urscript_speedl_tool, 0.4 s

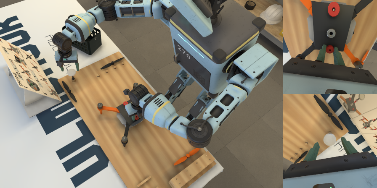R -327 1064 851, 0 100 -1, -100 0 -10, 72. L 51 1087 572, 0 100 -1, 89 0 46, 25. Base. Camera 1946, 6 83 55, 100 -7 0

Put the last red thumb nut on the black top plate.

speedl(in_tool([0.000, 0.000, 0.000, 0.00, 0.00, 0.00]), a=5) # right
rq_move(87) # right
speedl(in_tool([0.000, -0.001, 0.000, -0.01, 0.01, 2.23]), a=5) # left
rq_move(210) # left
set_base([0.000, 0.000, 0.000])
